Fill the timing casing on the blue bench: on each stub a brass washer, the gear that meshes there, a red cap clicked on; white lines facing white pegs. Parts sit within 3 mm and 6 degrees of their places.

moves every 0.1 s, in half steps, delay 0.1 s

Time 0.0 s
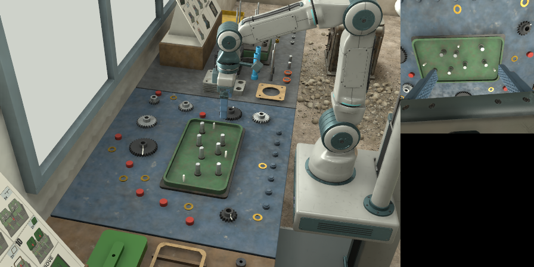C537 R526706555500600500483500401110e611626546

hold
R500496500
R500486500e500486500
R500470500e500468500
R500456500e500456500
R500446500e503454501
R500446500e503456501
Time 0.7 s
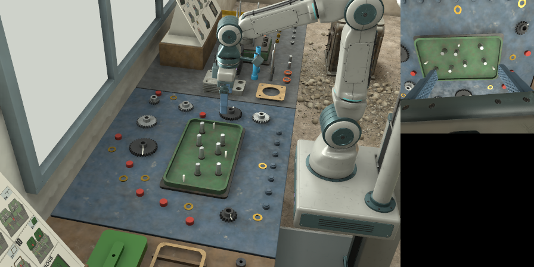C537 R526699555500600500483500401110e611618546

R500452500e502456499
R500458500e500456500
R500454500e500456500
R500454500e500456500
R500458500e500456500
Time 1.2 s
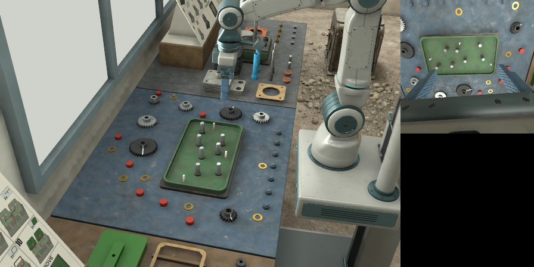C537 R526687555500600500483500401110e612607546

R500458500e500456500
R500456500e500456500
R500456500e500456500
R500466500e497456499
R500480500e496466500
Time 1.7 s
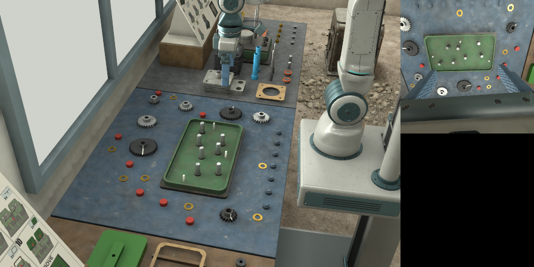C537 R526676555500600500483500401110e611596546

hold
R500498500
hold
hold
hold
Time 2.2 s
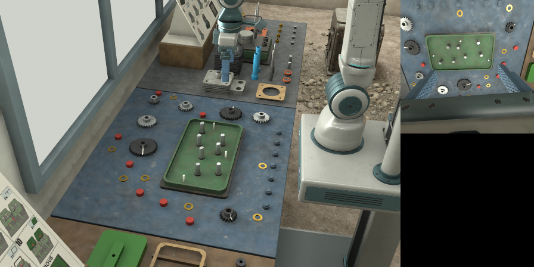C537 R526674555500600500483500401110e611594546

hold
B491500496
B477500488
B461501480
B455501476
R503500501 B458501478
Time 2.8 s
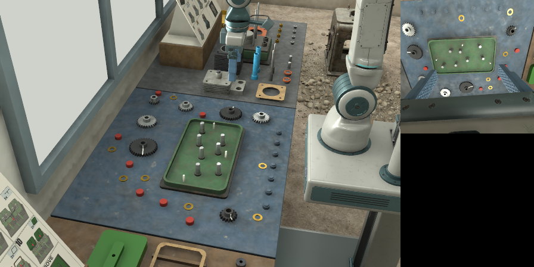C537 R536674557500600500479500402110e624594545

B472500486
hold
hold
hold
hold
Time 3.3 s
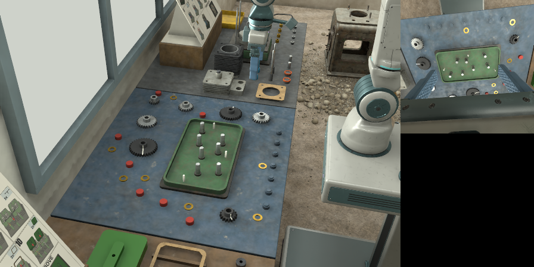C537 R546674558500600500476500403110e631594543

hold
hold
R503518501500500500460
R509536499500500500460
R512560497500500500460
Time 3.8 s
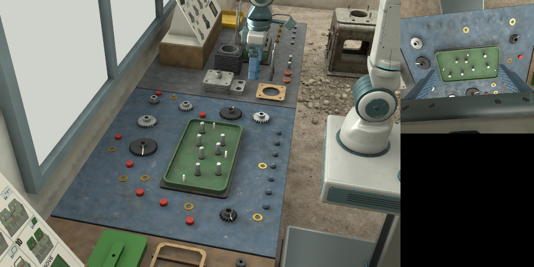C537 R547676558500600500476500403083e630594543

R514578496500500500471
R517594497
R518600498
R520604497
R518604496
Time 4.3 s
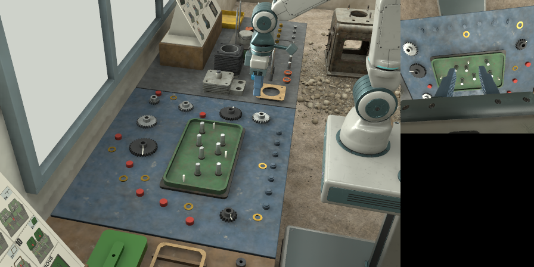C537 R550698557500600500476500403041e624594544

R518604496
R517604497
R517604497
R517604497
R517604497
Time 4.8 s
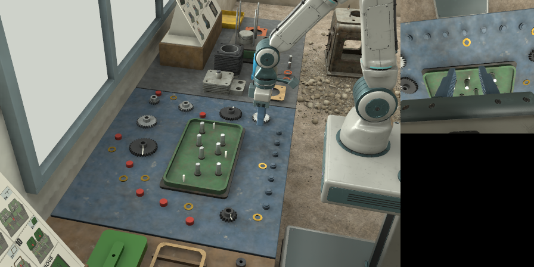C537 R555725556500600500476500403041e607598547

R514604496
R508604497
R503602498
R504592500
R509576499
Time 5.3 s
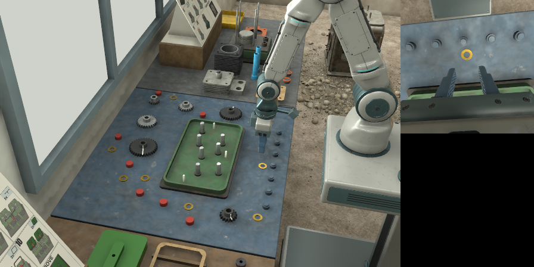C537 R557751555500600500476500403041e582610551

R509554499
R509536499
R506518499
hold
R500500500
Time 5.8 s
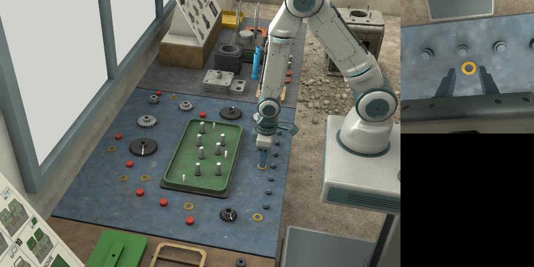C537 R559762555500600500476500403041e573616552

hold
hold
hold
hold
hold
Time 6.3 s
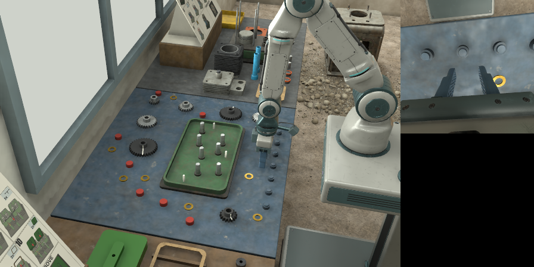C537 R559762555500600500476500403041e573616552

R492498491
R480496479
R463496459
R451496448
R447500445
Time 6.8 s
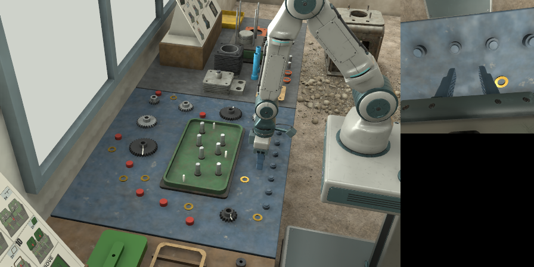C537 R554762550500600500476500403041e572617546

R452502450
R464506461
R477508474
R488506488
hold
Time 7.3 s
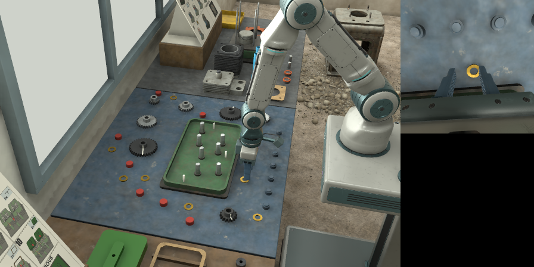C537 R545763540500600500476500403041e569619539

hold
hold
R499500498
R495502496
R493504493
R490506492
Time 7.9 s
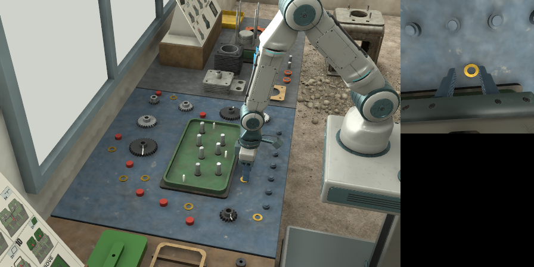C537 R544763539500600500476500403041e569620538

R493506493
R495508496
R500510500
R500512500
R500512500
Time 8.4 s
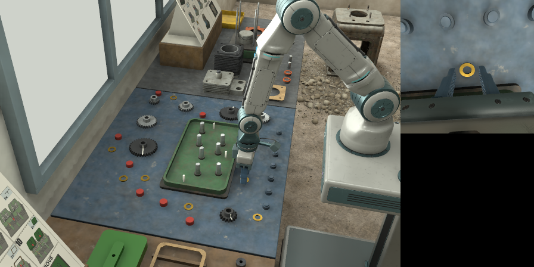C537 R543765538500600500476500403041e567622538

R498512501
R500512500
R500500500
hold
hold
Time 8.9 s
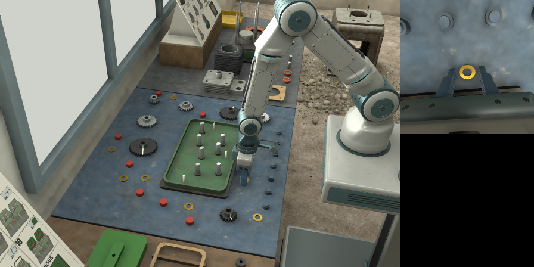C537 R542766538500600500476500403041e566623538

hold
hold
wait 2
R501498502499500498500
hold
R498498501
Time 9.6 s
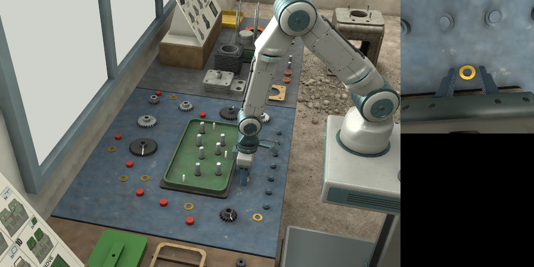C537 R543766538500600500476500403041e566622538

hold
hold
hold
R500500500500500500482
hold
hold
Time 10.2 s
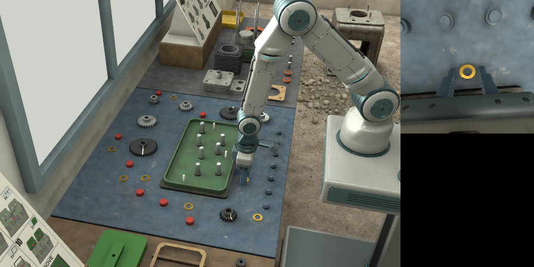C537 R542766538500600500476500403028e566622538

hold
R500490500
R499472503501500502500
R493452511
R482436525
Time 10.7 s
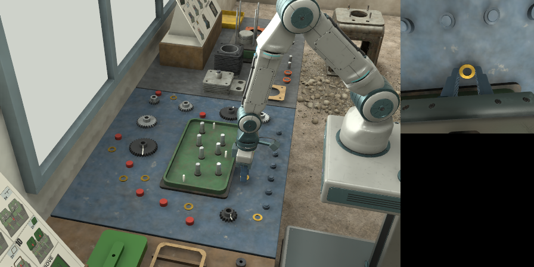C537 R542761539500600500476500403028e570619538

R467434546
R453440564
R443454580
R436468587
R441486583
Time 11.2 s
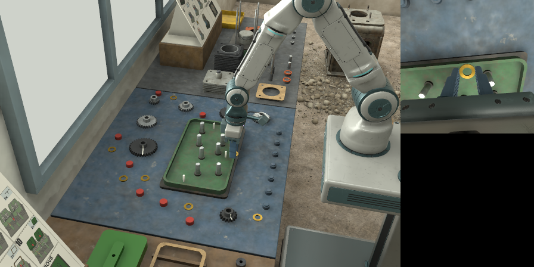C537 R530748555500600500476500403028e576614548

R446500573
R459508556
R473516536
R487516517
hold
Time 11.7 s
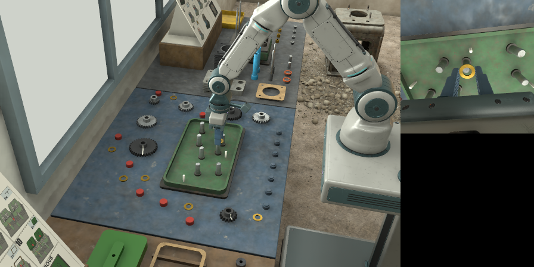C537 R522750568500600500476500403028e571619555

R498502501
hold
R500500500
hold
R503502501
R501506502
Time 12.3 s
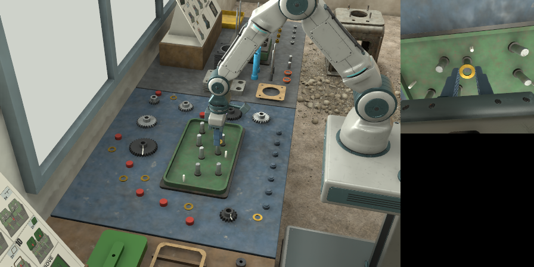C537 R521750568500600500476500403028e571619555

R501510502
R500512500
R500512500
R500512500
R500512500
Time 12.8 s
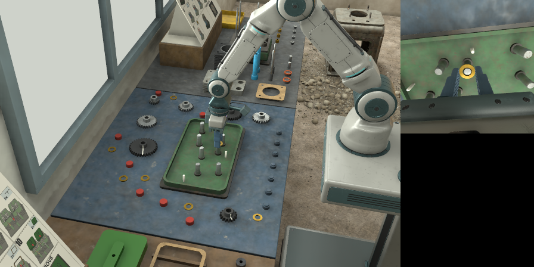C537 R522753568500600500476500403028e569621556

R500512500
R500512500
R500512500
R500512500
R500512500
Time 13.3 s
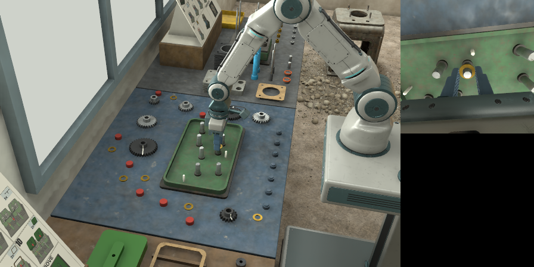C537 R522756568500600500476500403028e567623556

R500512500
R500512500
R500512500
R500512500
R500512500
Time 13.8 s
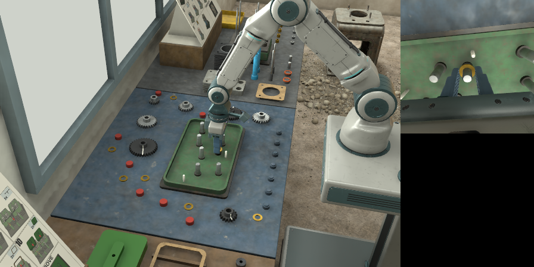C537 R521759568500600500476500403028e565625557

R500512500
R500510500
R501506502
hold
hold
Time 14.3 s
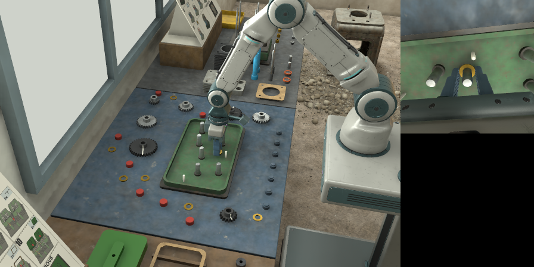C537 R521761568500600500476500403028e564626557

R500500500500500500515
R500500500500500500513
hold
hold
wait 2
R500482500
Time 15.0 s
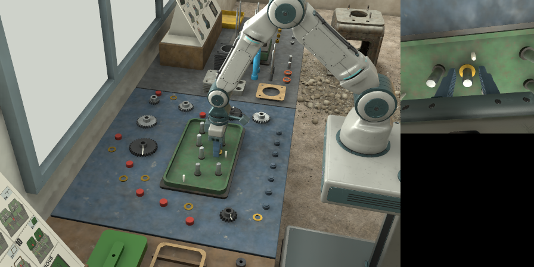C537 R521761568500600500476500403041e564626557

R502462499
R501438497
R496426490499500498500
R486426466
R477438439
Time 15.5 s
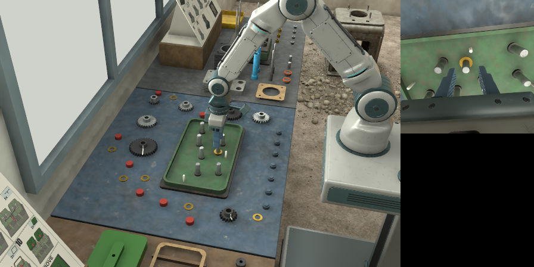C537 R520747566500600500476500403041e572618554

R469462416
R464482407
R462500404
R461510402
R463520403
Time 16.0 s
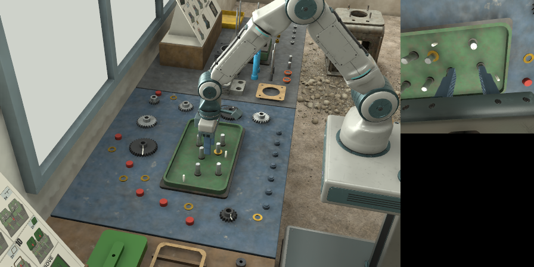C537 R511743543501600500476500403041e570618541

R464524404
R465532406
R465536409
R467544412
R468550418
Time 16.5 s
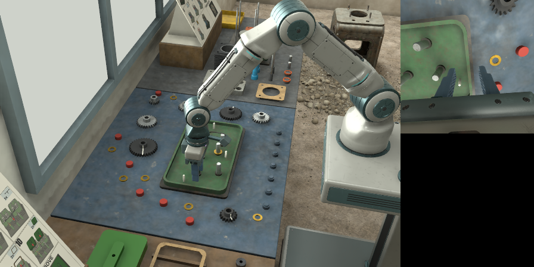C537 R502751520501600500476500403041e562628528

R474552431
R479550447
R488542470
R493534485
R498518497
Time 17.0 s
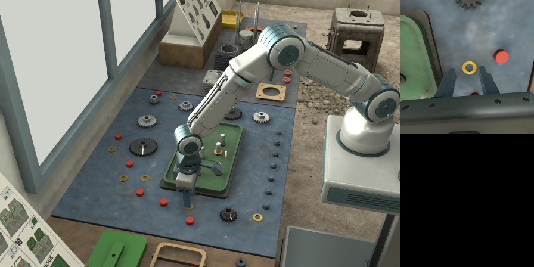C537 R497763508501600500476500403041e556639521

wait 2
R500500500
hold
R500502500
R500506500501500502500
R499510498
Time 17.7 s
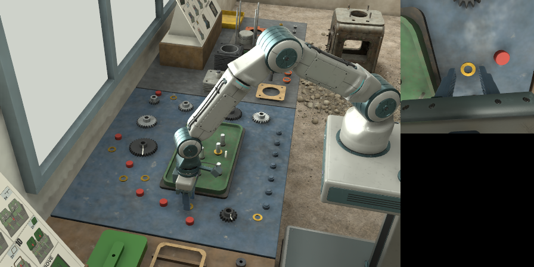C537 R497764508500600500476500403041e555640521

R499512498
R500510500
R501510502
R500512500
R500512500
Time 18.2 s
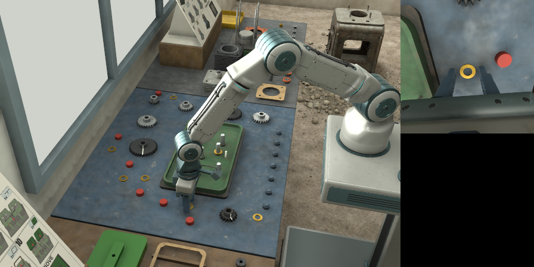C537 R497766508500600500476500403041e554642520

R500500500
hold
hold
hold
hold
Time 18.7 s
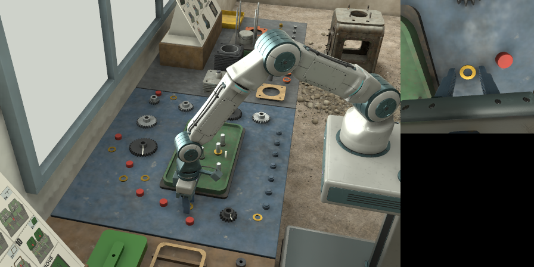C537 R497766507500600500476500403041e554642520

hold
hold
hold
R500498500
hold
hold
hold
R500500500500500500482
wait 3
R501490502
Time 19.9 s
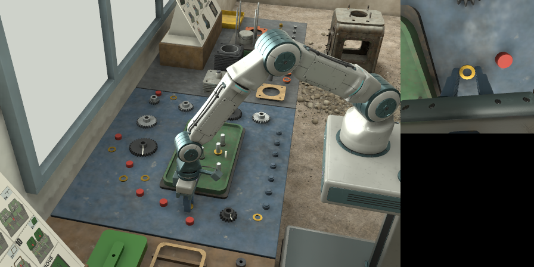C537 R497766507500600500476500403028e555642520

R499472503500500500495
R502454518
R505442542
R506442571
R509448591
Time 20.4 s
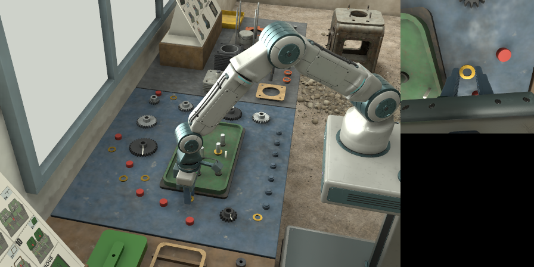C537 R498757513499600500476500403028e559633525

R509458602
R510466607
R512472610
R512478610
R510484611
